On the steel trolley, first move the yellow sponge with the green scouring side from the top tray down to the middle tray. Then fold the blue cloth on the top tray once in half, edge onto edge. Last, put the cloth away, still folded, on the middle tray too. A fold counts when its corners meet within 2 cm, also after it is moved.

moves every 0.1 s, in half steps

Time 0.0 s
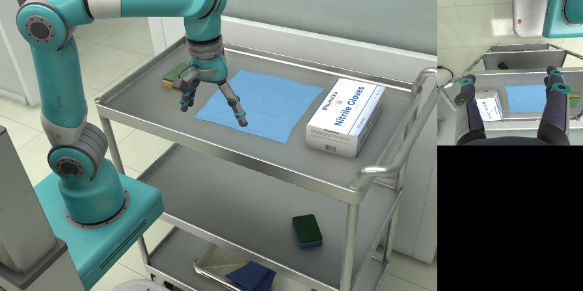C539 R486634440500600500417500555106t500437622i510562623m490562623e421585447

Rt500501500i500499500m500499500
R496504516501488499500t500509500i500491500m500491500
R491510538503472497500t500511502i500495501m500495501
R481518562506452494500t500517504i500487503m500487503
R476524582508436491500t500502499i500497499m500497499
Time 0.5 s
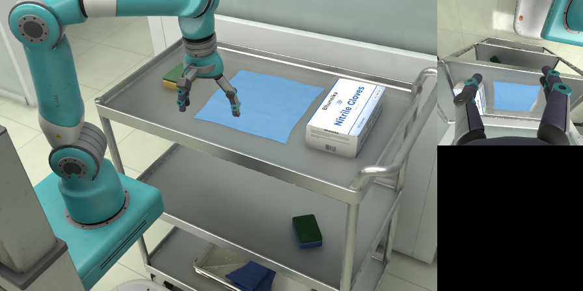C539 R483638450502600503405501531089t500450625i510553625m490553625e417584448

R474528592510428490500i500498499m500498499
R474530598508426489500i500501498m500501498
R473528599507426487500t500500499i500499499m500499499
R473528599507426484500t500509501i500493501m500493501
R473528599505424483500t500525501i500481501m500481501
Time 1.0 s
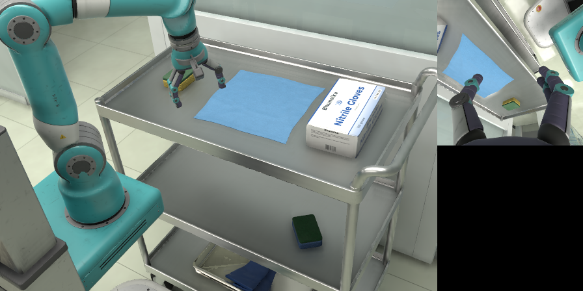C539 R476645477509599513408513463083t500451623i510549624m490549624e410584447

R473528599505424483500t500506501i500496501m500496501
R473530599504426482500t500494499i500505499m500505499
R473530599504428479500
R473528599503426477500t500491498
R473528599501426476500
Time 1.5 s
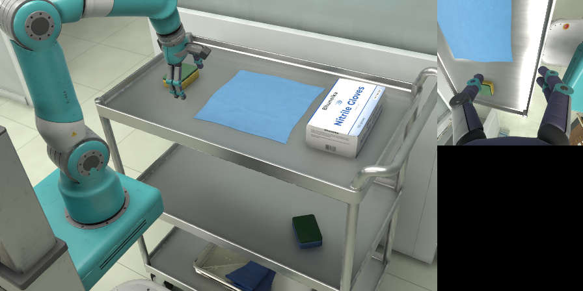C539 R469653504515596522458527413086t500449623i510550624m490550624e412584447

R474528598500428475500
R474530598500428475500
R473530599498428473500
R473530599498428470500
R474528601497430469500
